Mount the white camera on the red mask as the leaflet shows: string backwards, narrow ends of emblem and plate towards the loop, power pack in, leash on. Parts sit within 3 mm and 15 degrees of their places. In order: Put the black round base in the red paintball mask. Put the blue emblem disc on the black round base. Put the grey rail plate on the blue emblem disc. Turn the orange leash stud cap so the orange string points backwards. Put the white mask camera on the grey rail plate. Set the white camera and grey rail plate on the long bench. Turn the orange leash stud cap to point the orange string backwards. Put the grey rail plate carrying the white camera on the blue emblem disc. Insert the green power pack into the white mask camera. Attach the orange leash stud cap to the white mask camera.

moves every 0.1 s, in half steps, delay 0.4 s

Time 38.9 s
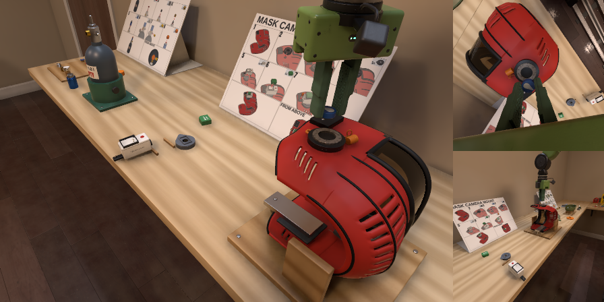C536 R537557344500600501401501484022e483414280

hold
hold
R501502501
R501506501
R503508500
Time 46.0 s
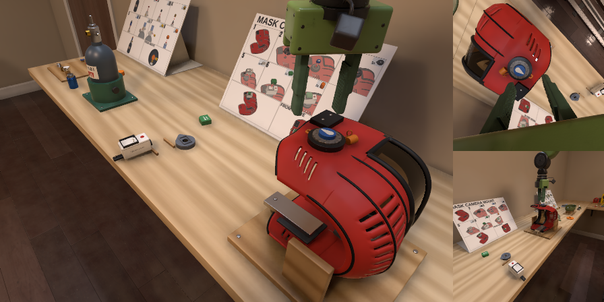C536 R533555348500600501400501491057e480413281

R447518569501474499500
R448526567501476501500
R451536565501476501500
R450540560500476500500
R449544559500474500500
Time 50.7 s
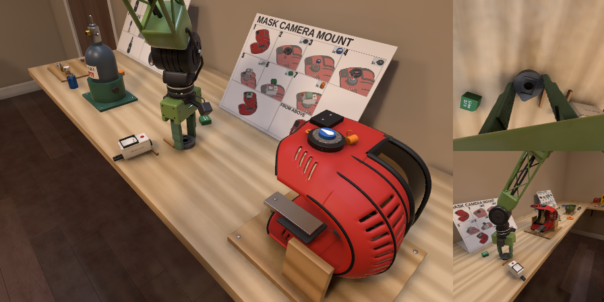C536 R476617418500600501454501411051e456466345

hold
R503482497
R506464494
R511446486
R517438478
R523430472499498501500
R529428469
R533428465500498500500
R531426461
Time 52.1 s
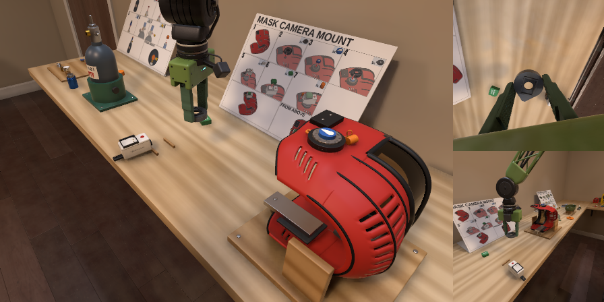C536 R486588406500600502456502410051e459445329

R546452444
R546458441500496500500
R547460440
R547462440500498500500
R547462440497496500500
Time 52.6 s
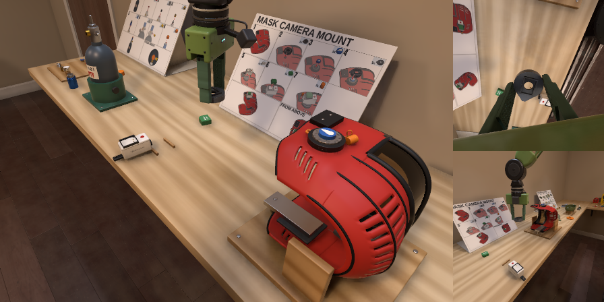C536 R497571393500600502458501409051e463431314

R549460438497496500500
R550460440500496500500
R550466440
R550472437500498500500
R552480435499496499500
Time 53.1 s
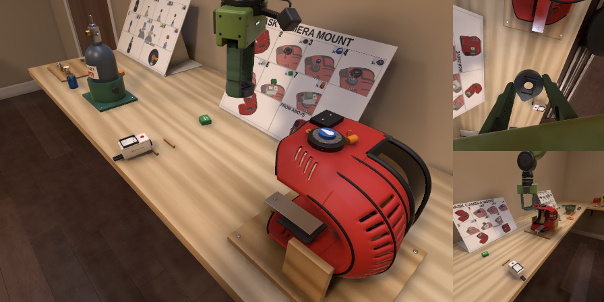C536 R510559376499600501461501408051e468421300

R553488434
R553500437499498501500
R553506437499496501500
R547518445
R539528457
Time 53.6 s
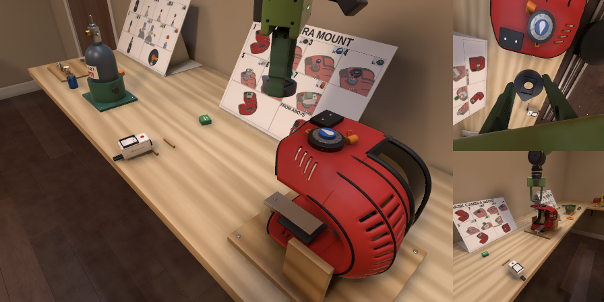C536 R524552359500600502464501407051e474414286

R529530469
R516524479
R507514490
hold
hold
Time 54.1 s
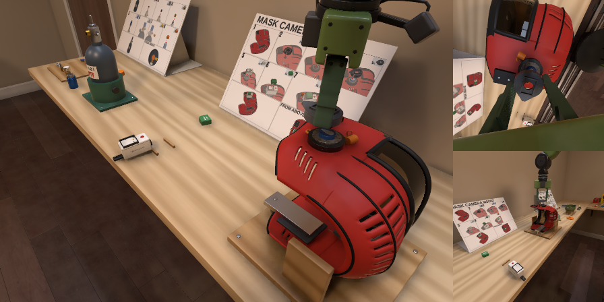C536 R537556344499600501466501406051e482413279

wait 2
R499502501
R500504503
R500506503
R501506501
R500508500
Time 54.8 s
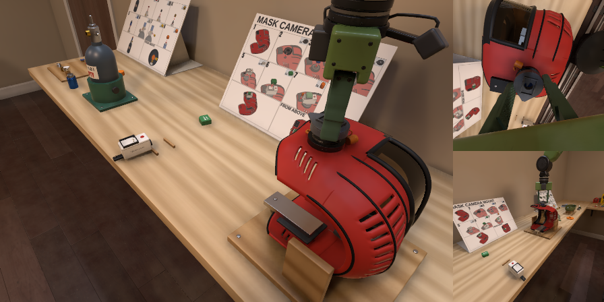C536 R538559342499600501466501406051e485414279

R500508500
R500508500
R500508500
R501508501
R500506503
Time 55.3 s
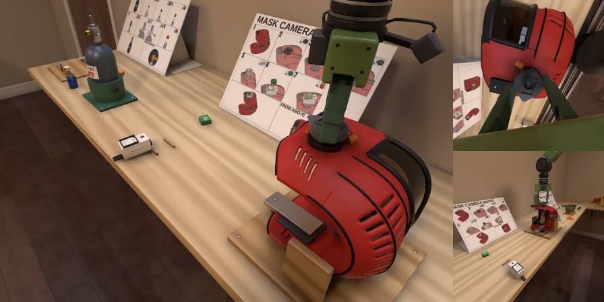C536 R538560343499600501466501406051e485415280

R500506503
hold
hold
R500512503
R500514503
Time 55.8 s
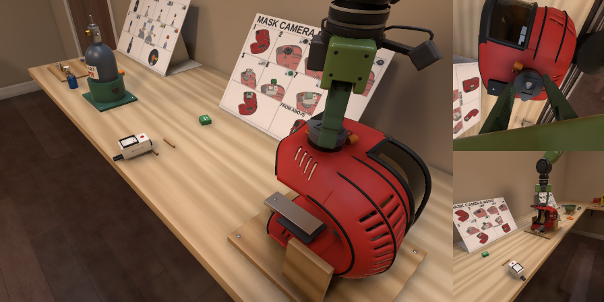C536 R538562342499600501466501406051e486416281

R500516503
hold
hold
R500514503
R500508503
R501502501
R501496501
R503490503
R501488504501498499500
hold
R500500500
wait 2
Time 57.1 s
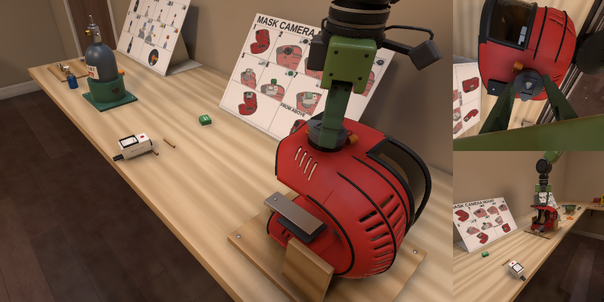C536 R538561343499600501466501406051e485415280

hold
hold
R499500499
R497502497
R497504497
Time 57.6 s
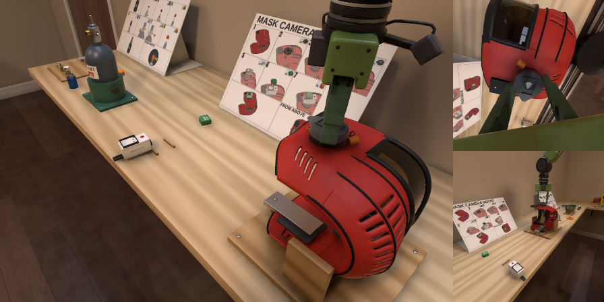C536 R538560343499600501467501406051e485415280

R499508499
R499510499
R500510500
R500510500
R500514500
hold
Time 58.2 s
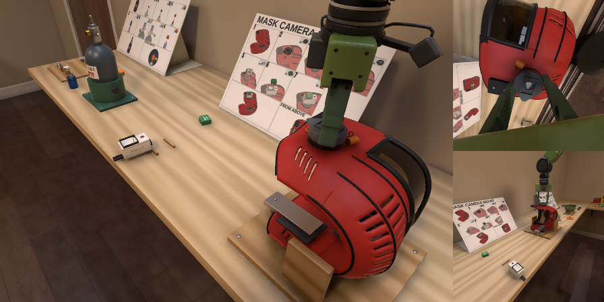C536 R538561342499600501467501406051e485415280

R500516500
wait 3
R499510501
R499506501
R499502499
R499498499
hold
R499496499
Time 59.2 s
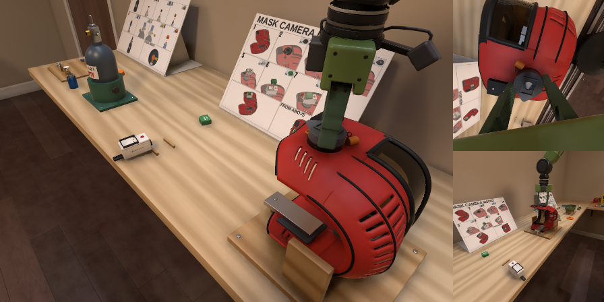C536 R538562342500600501467501406051e485416281

hold
hold
hold
hold
R500500500
hold
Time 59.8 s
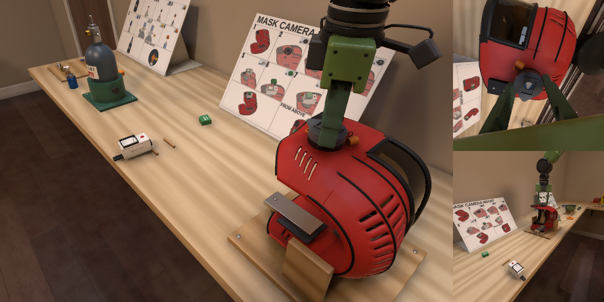C536 R538561342500600502467502406051e485415280

hold
hold
hold
hold
hold
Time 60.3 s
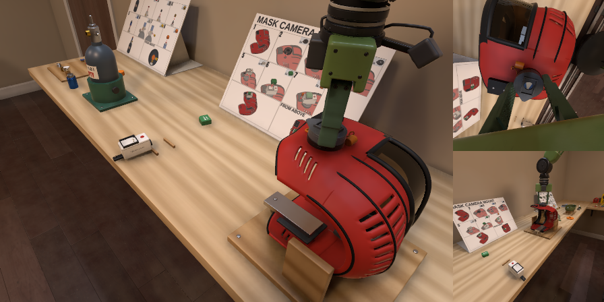C536 R538561342499600501467501406051e485415280

R501502501
R501504501
R501506501
R500508500
R500512500
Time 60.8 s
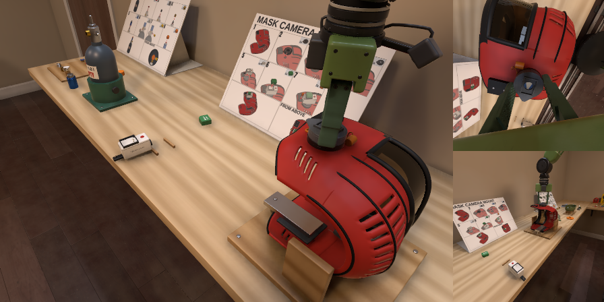C536 R538561342499600501467501406051e485415280

R500516500
R500520500
R500524500
R500526500
R499524501
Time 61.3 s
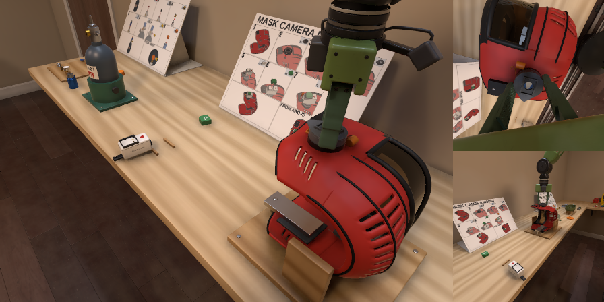C536 R538562342500600502467502406051e486416281

hold
hold
R500518500
hold
hold
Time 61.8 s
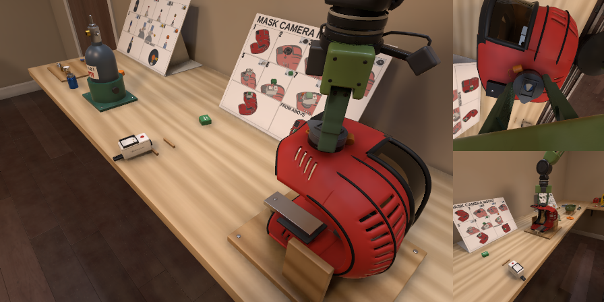C536 R538563342500600501467501406052e486416281

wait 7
R500514500
R500510500
R500506500
R500504500
hold
hold
hold
R500502500
hold
hold
hold
hold
R500500500
hold
hold
hold
hold
R500498500
R500496500
hold
hold
hold
R500496500500500500515
R500496500500500500507
hold
hold
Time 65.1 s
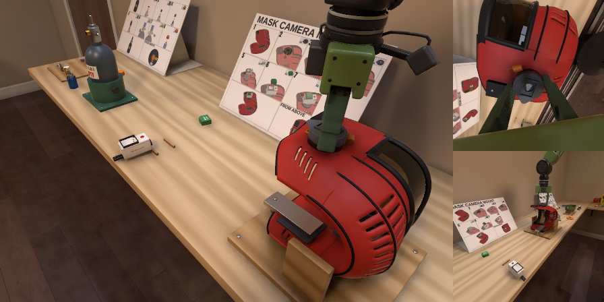C536 R538563342499600501467501406051e486416281

R500498500
R500488500
R501478501
R501470501
R500464500
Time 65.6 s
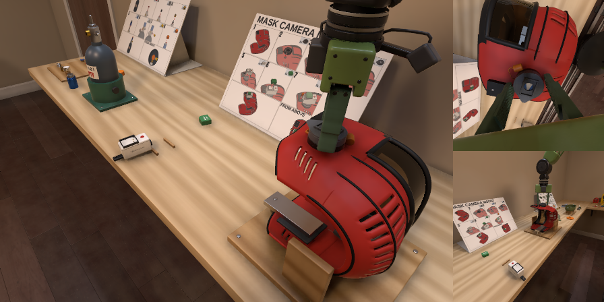C536 R538563342499600501467501406059e486416281

R500462500
R501470501
hold
hold
hold
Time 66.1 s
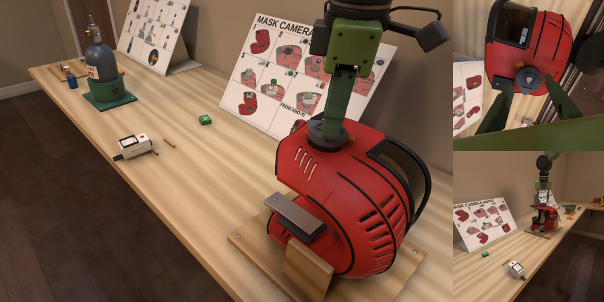C536 R538556342499600501467501406059e483413278

hold
R504502499500500500469
R510504499
R517508497
R520510497
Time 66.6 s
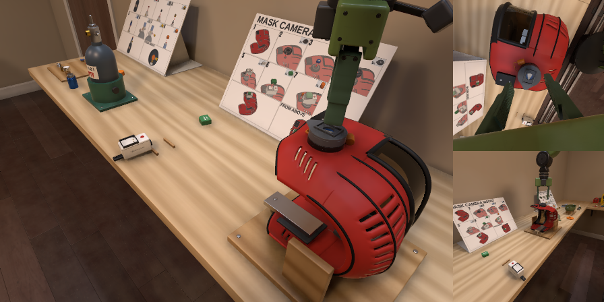C536 R538552343499600501467501406059e482412277

R523510497
R524510496500498500500
R523514495
R518518496
R513520499
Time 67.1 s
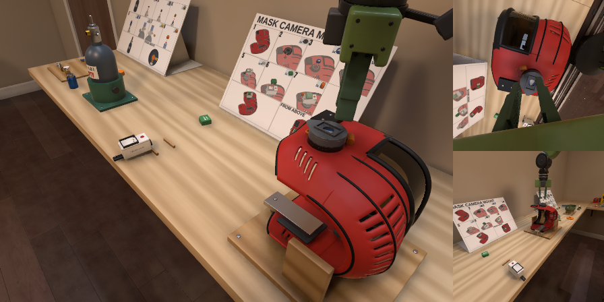C536 R543554342499600501467501406028e485414277

R511520500
R508518500
R506514500
hold
R500502500
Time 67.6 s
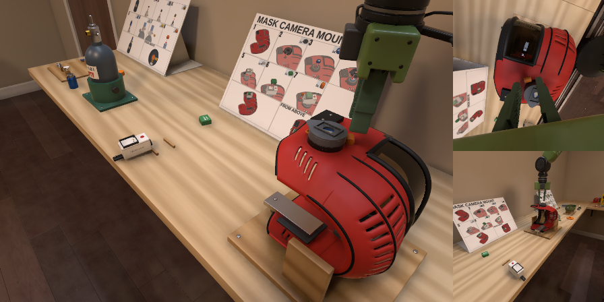C536 R547559341499600501468501405028e489416278

hold
hold
R500506500
R500510500
R500514500
R500514500
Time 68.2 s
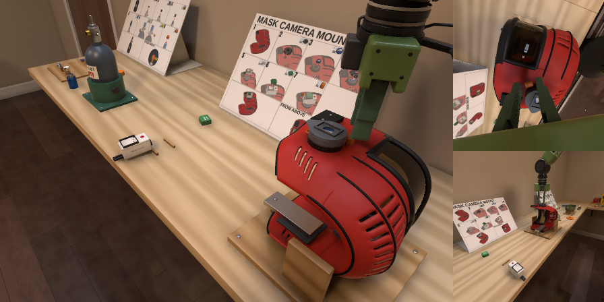C536 R548561341499600501468501405028e491418280

R500514500
R500514500
R500510500
R499506501
hold
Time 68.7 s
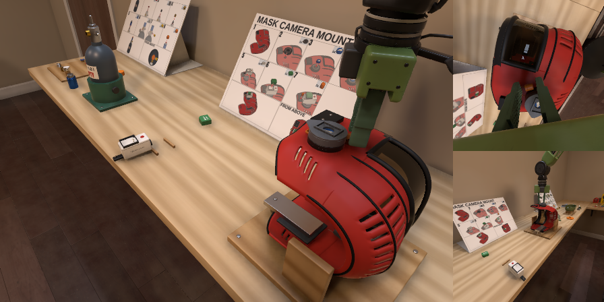C536 R549564341499600501468501405028e492419281

hold
hold
R500500500500500500473
hold
hold
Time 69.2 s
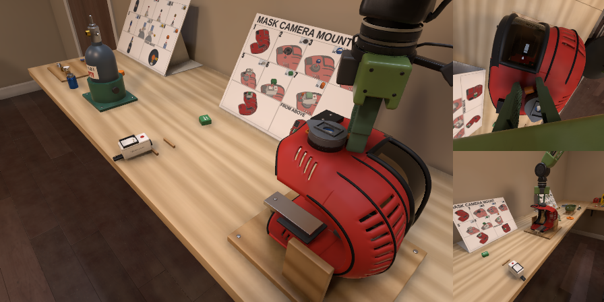C536 R548566341499600501468501405028e493420282

hold
hold
hold
hold
hold
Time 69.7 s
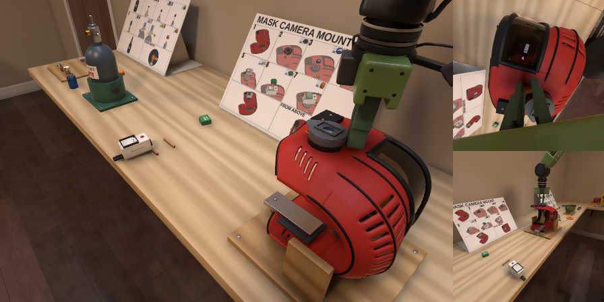C536 R548566341499600501468501405015e493420282

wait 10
R501498501500494500500
R504496504500486500500
R506494506500478500500
R506494506500472500500
R506496509500468500500
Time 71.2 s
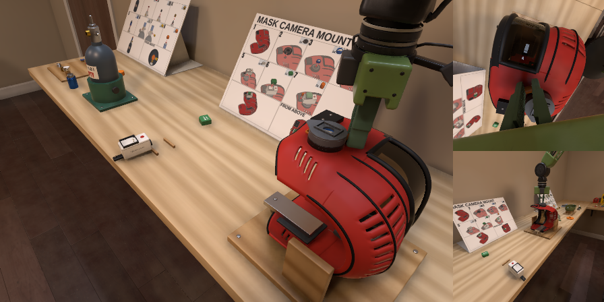C536 R548566341499600501468501405014e493420282

R504498510500466500500
R504498510500464500500
R504498510500464500500
R504500510500466500500
R503502511500466500500
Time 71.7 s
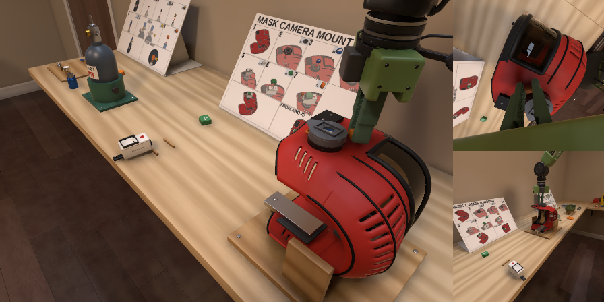C536 R550565343499600501490501401014e493421282

R503500511500464500500
R503500511500464500500
R503500509500464500500
R503502509500466500500
R503506509500468500500
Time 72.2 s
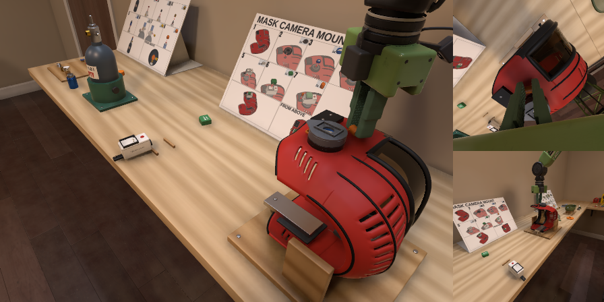C536 R551564346499600501524501403014e494422283

R503508509500470500500
R501508507500476500500
R503506506500484500500
R503504503
hold
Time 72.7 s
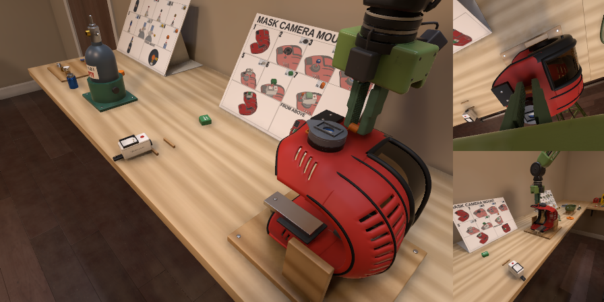C536 R551565349498600500555501416014e494423285

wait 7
R500502500500500500514
R500502500500500500513
hold
R500502500
R500502500500498500500
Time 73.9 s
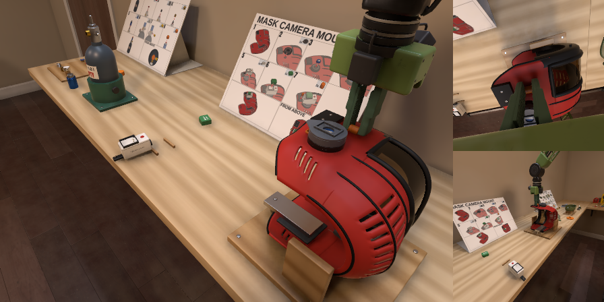C536 R551566350498600500565501424014e495425286

R500496500500494500500
R500492500500490500500
R500484497500484500500
R500478494500478500500
R500482494500472500500
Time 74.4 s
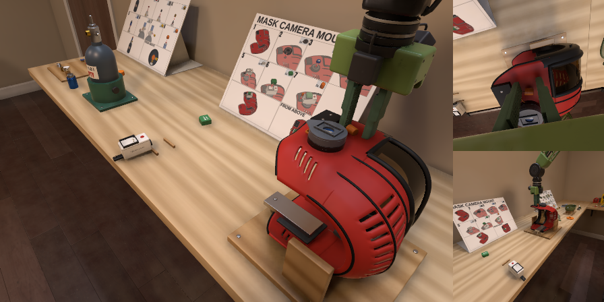C536 R551566350498600500566501425027e495424286

R500490497500468500500
R501498499500466500500
R501500499500464500500
R501500499500464500500
R500500497500464500500
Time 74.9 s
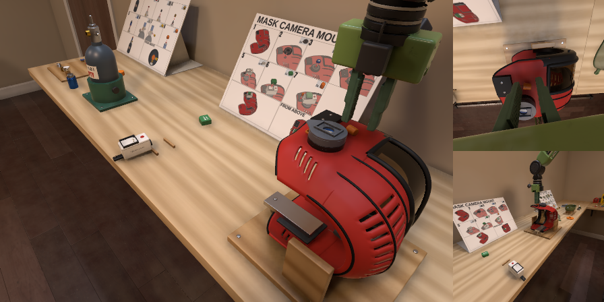C536 R551562349498600500578501438028e494422284

R500500497500464500500
R500500497500466500500
R501500499500466500500
R500498497500464500500
R500500497500464500500
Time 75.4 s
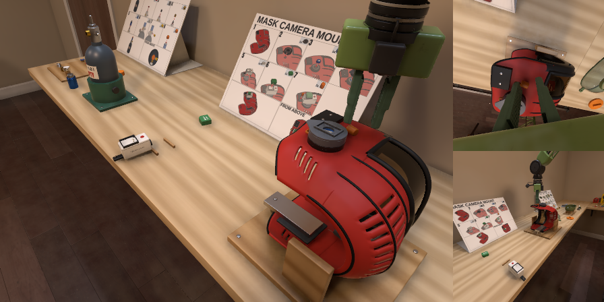C536 R551562349498600499596501471028e494422284

R500500497500464500500
R501500499500464500500
R500500497500466500500
R500500497500466500500
R501500499500464500500
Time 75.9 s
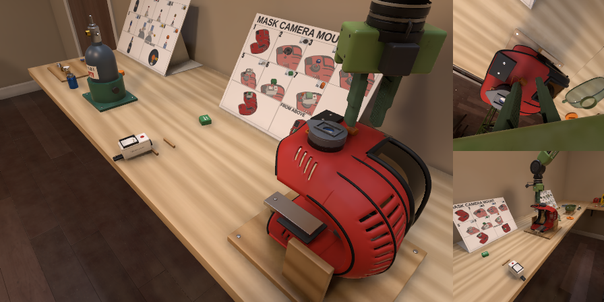C536 R551561348499600499600501502028e494422284

R501500499500464500500
R500500497500464500500
R500500497500466500500
R500500497500470500500
R500502497500476500500
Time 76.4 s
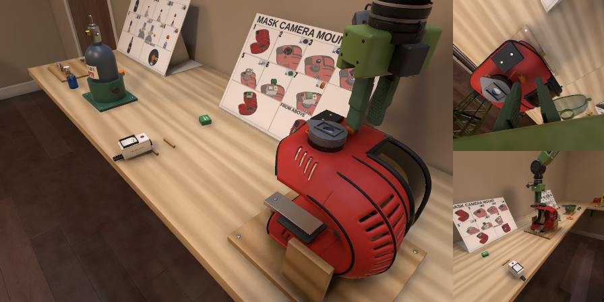C536 R551562347499600498593501536028e494422283

R499500499500482500500
R500500500500490500500
hold
hold
R499502499500506500494
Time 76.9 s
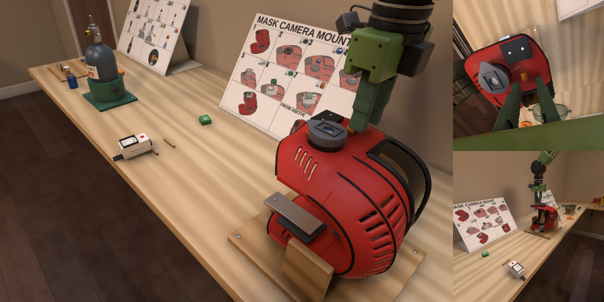C536 R551562346500600498578501562028e494422283

R499504499500512500500
R496506499500518500500
R494508497500522500500
R494510497500520500500
R494512497500518500500
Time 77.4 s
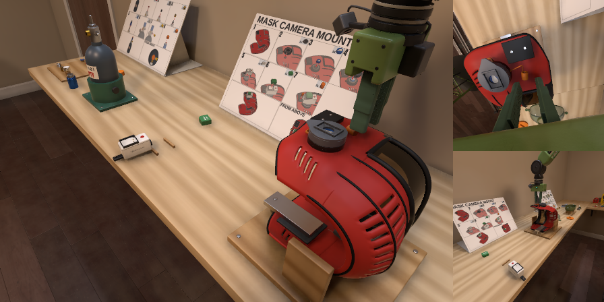C536 R551562346500600498577501564021e494422283

R496512499
R500512500500504500500
R501512501
R500508500
hold
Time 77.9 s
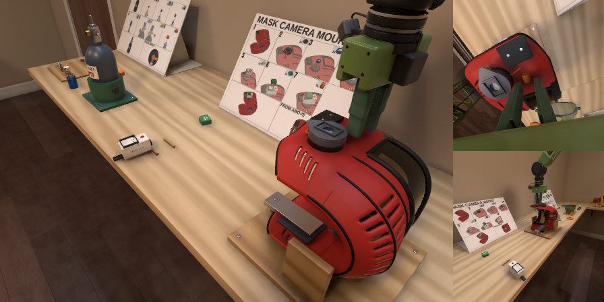C536 R550565345500600498588501548022e494422284

hold
hold
R500502500500500500479
hold
hold
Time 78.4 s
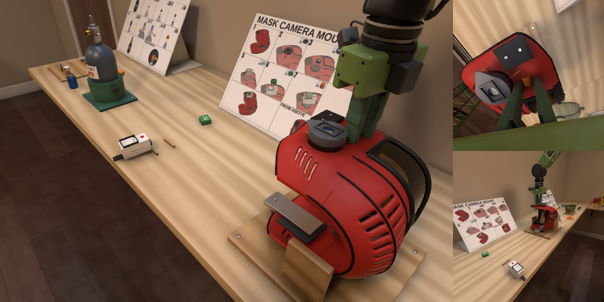C536 R550567345500600498588501548021e495423285

R500500500
hold
hold
hold
hold
R501494499496498496500
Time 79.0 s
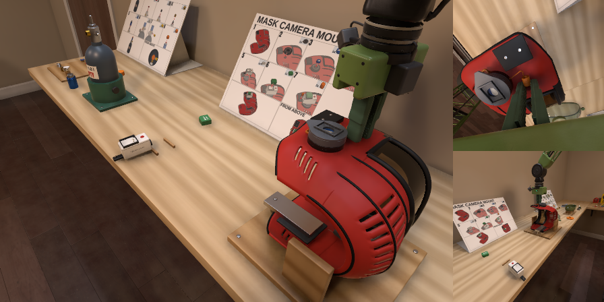C536 R550567345500600498588501548011e495423285

R501488499492498491500
R501480499486498489500
R503474497480496486500
R501474496478496483500
R500478494476496481500
R500482494475496480500
R497486494475496480500
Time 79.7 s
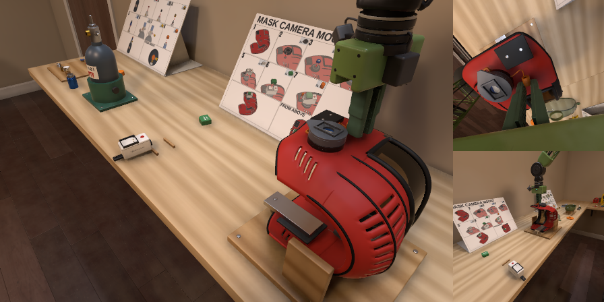C536 R550563345506599491587499549011e491422286

R496490493476496481500
R496492493475496483500
R494492494475496483500
R493490496475496483500
R493490496476496481500
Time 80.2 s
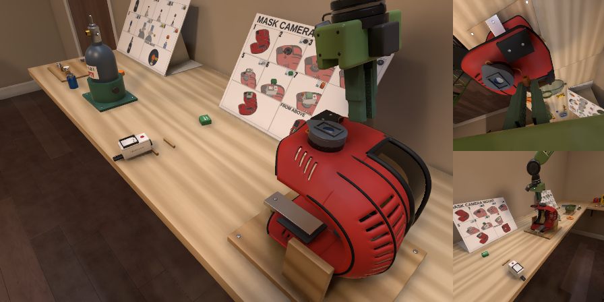C536 R550558344522593471585496553011e485422292

R493492496476496481500
R493492496473496481500
R492490497475496483500
R492492497475498483500
R492492494475498483500
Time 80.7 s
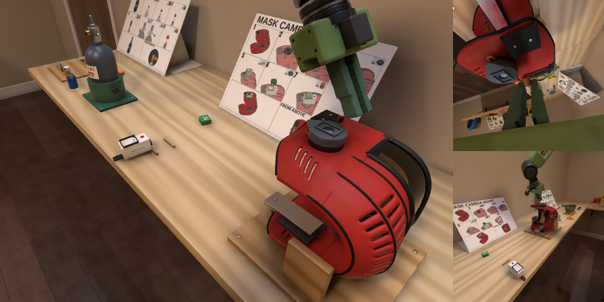C536 R549556342538579453582494557011e480426300

R493494496476498481500
R492494494476498481500
R490496496475498483500
R490494496475500483500
R489494494475500483500
